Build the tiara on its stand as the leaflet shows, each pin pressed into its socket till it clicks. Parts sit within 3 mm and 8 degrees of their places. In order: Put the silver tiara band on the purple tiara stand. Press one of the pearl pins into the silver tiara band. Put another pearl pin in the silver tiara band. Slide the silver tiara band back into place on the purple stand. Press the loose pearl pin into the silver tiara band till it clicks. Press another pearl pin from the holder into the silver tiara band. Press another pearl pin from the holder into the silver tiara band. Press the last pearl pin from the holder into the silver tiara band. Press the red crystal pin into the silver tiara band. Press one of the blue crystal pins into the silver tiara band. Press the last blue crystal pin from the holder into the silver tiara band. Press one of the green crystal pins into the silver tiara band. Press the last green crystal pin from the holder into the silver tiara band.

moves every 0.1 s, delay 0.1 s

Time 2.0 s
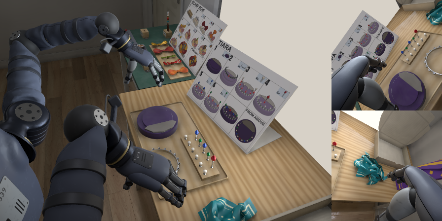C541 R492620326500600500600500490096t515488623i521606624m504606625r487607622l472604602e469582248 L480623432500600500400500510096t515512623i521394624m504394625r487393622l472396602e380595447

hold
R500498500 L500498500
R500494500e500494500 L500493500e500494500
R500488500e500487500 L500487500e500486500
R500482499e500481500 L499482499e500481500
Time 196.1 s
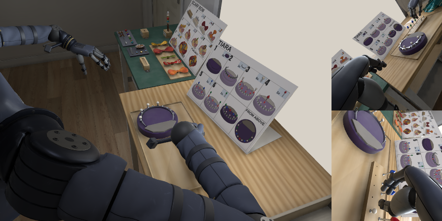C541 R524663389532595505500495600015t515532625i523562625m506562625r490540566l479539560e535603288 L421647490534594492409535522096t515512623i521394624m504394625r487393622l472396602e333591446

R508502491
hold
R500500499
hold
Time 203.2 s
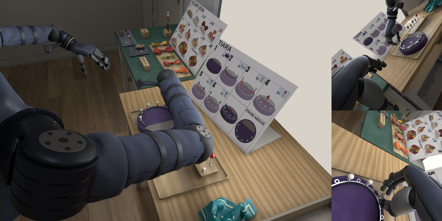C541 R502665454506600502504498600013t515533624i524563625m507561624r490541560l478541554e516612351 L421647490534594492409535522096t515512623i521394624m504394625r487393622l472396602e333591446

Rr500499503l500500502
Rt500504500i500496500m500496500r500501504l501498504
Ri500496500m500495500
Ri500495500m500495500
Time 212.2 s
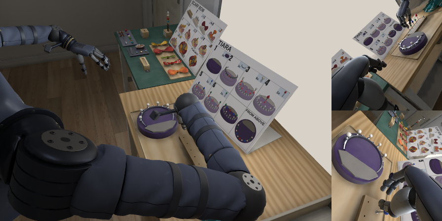C541 R517661415519598509482494598016t515531624i524562626m506562625r490541565l479539559e534608313 L421647490534594492409535522096t515512623i521394624m504394625r487393622l472396602e333591446

R520504448501492495500
R520505448501492495500
R519505450501492495500
R517505456501493496500l500500501
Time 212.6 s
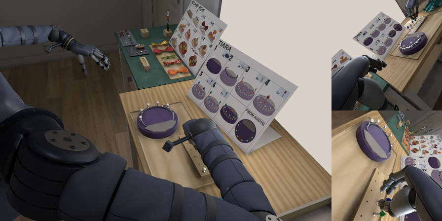C541 R526662392526596514469494595016t515531624i524562626m506562625r490541565l479539559e536600289 L421647490534594492409535522096t515512623i521394624m504394625r487393622l472396602e333591446

R514505463501494496500
R510504474501496497500
R506503484500497499500
R503502493
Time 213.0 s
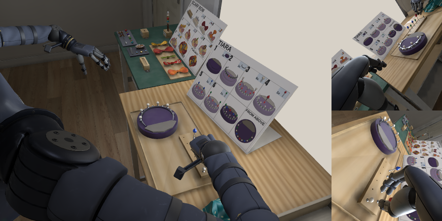C541 R531664378529594518461494592016t515531624i524562626m506562625r490541565l479539560e534592274 L421647490534594492409535522096t515512623i521394624m504394625r487393622l472396602e333591446

hold
R500500500
hold
R500501500
R500506500
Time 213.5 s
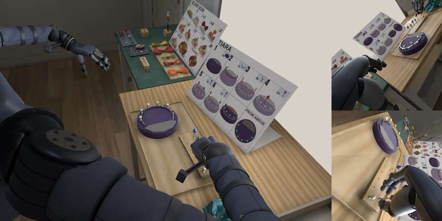C541 R532664377529594518460495592016t515531624i524562626m506562625r490541565l479539560e534591273 L421647490534594492409535522096t515512623i521394624m504394625r487393622l472396602e333591446

R500511500
R500515500
R500517500
R500514500e501503504
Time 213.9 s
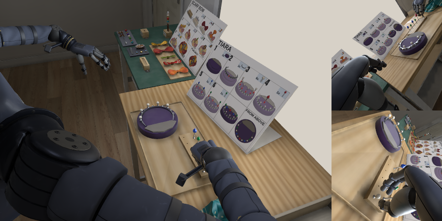C541 R532670377529594518460495592016t515531624i524562626m506562625r490541565l479539560e534593274 L421647490534594492409535522096t515512623i521394624m504394625r487393622l472396602e333591446

R500510500
R500504500
hold
hold
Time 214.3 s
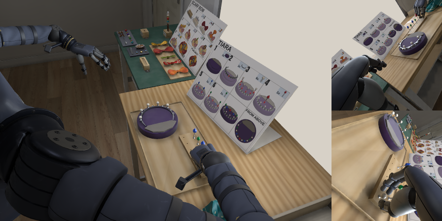C541 R532673377529594518460495592016t515531624i524562626m506562625r490541565l479539560e534595275 L421647490534594492409535522096t515512623i521394624m504394625r487393622l472396602e333591446

Rt500505500i500495500m500496500
Ri500494500
Rt500505500m500495500
Rt500502499i499498499m500499499
Rt501506498i499497499m500498499r500500498l500500498
